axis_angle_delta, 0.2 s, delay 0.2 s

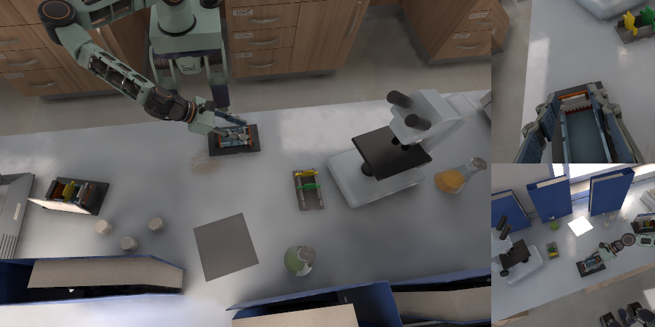R 495 197 71, 0 79 -62, 100 0 0, 46. Base. Camera 996 169 831, -44 4 -90, 11 99 -1

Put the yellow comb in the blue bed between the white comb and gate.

position: 1.2 -0.8 2.6; rotation: -0.95 -0.29 0.10 0.6
base: 0.0 0.0 0.0
